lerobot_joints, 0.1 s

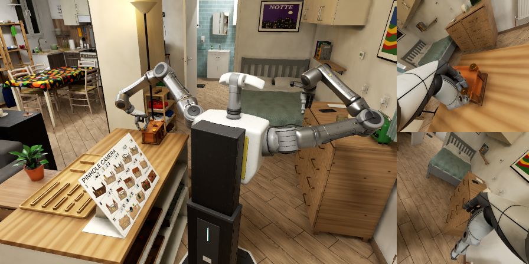R joints 75 71 -31 111 -102 101 -129, 546 -237 327, 0 0 -100, 100 0 0, 104, tips 9 -10 133, 25 112 135, 7 113 135, -11 113 131. L joints 118 75 122 80 -110 -87 -147, 219 713 119, 1 0 -100, -88 47 0, 16, tips 16 -35 134, 26 -67 136, 7 -67 136, -11 -47 60. Torso joints 700. Base. Camera -930 -368 808, 79 44 -42, 49 -87 0
{"right_j1.pos": 75.5, "right_j2.pos": 71.0, "right_j3.pos": -31.0, "right_j4.pos": 111.3, "right_j5.pos": -102.3, "right_j6.pos": 101.5, "right_j7.pos": -128.5, "right_grip.pos": 100, "right_thumb_x.pos": 8.8, "right_thumb_y.pos": -10.0, "right_thumb_z.pos": 133.1, "right_index_x.pos": 24.9, "right_index_y.pos": 112.2, "right_index_z.pos": 134.9, "right_middle_x.pos": 6.5, "right_middle_y.pos": 112.7, "right_middle_z.pos": 135.3, "right_ring_x.pos": -11.4, "right_ring_y.pos": 113.1, "right_ring_z.pos": 131.3, "left_j1.pos": 117.5, "left_j2.pos": 74.7, "left_j3.pos": 122.1, "left_j4.pos": 79.9, "left_j5.pos": -110.4, "left_j6.pos": -87.4, "left_j7.pos": -146.6, "left_grip.pos": 15, "left_thumb_x.pos": 16.0, "left_thumb_y.pos": -34.7, "left_thumb_z.pos": 134.0, "left_index_x.pos": 25.8, "left_index_y.pos": -66.7, "left_index_z.pos": 135.7, "left_middle_x.pos": 7.1, "left_middle_y.pos": -67.0, "left_middle_z.pos": 135.6, "left_ring_x.pos": -10.6, "left_ring_y.pos": -46.7, "left_ring_z.pos": 60.2, "t1.pos": 700.0, "forward.pos": 0.0, "left.pos": 0.0, "turn_left.pos": 0.0}

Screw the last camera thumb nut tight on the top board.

{"right_j1.pos": 75.5, "right_j2.pos": 71.0, "right_j3.pos": -31.0, "right_j4.pos": 111.4, "right_j5.pos": -102.3, "right_j6.pos": 101.5, "right_j7.pos": -128.5, "right_grip.pos": 100, "right_thumb_x.pos": 8.8, "right_thumb_y.pos": -9.9, "right_thumb_z.pos": 133.1, "right_index_x.pos": 24.9, "right_index_y.pos": 112.2, "right_index_z.pos": 134.9, "right_middle_x.pos": 6.5, "right_middle_y.pos": 112.7, "right_middle_z.pos": 135.4, "right_ring_x.pos": -11.4, "right_ring_y.pos": 113.0, "right_ring_z.pos": 131.4, "left_j1.pos": 117.5, "left_j2.pos": 74.8, "left_j3.pos": 121.9, "left_j4.pos": 80.1, "left_j5.pos": -110.2, "left_j6.pos": -87.4, "left_j7.pos": -146.1, "left_grip.pos": 2, "left_thumb_x.pos": 15.9, "left_thumb_y.pos": -36.2, "left_thumb_z.pos": 133.5, "left_index_x.pos": 25.3, "left_index_y.pos": -65.2, "left_index_z.pos": 135.2, "left_middle_x.pos": 7.1, "left_middle_y.pos": -66.1, "left_middle_z.pos": 134.6, "left_ring_x.pos": -10.6, "left_ring_y.pos": -46.8, "left_ring_z.pos": 60.2, "t1.pos": 700.1, "forward.pos": 0.1, "left.pos": 0.1, "turn_left.pos": 0.0}
